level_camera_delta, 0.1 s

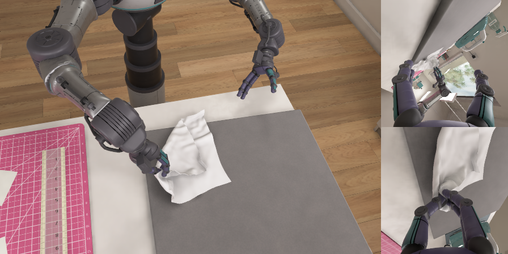R -41 582 304, 37 93 -1, 90 -36 24, 0, tips 0 -3 97, 8 2 98, -8 3 98. L 183 590 528, -28 29 -91, 62 -67 -41, 83, tips 0 50 95, 8 -49 96, -8 -49 96. Camera 1510, 3 82 58, 100 -3 0

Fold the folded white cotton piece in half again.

R491505498498492496501t500515492i500488494m500487494 L500500500t500500500i500500500m500500500
